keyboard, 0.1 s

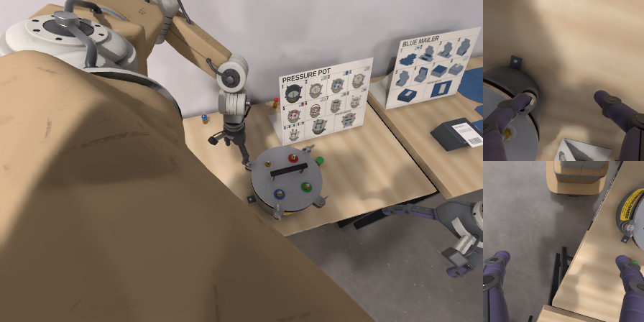R 368 456 75, 0 100 0, -57 0 82, 126, tips 0 -74 146, 0 74 147. L -23 622 396, 0 100 0, -60 0 80, 80, tips 0 46 146, 0 -50 146. Base. Head 55 60. Camera 799, 0 87 50, 100 0 0

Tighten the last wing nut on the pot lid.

L> d2 w4 x9 index 0 2 0
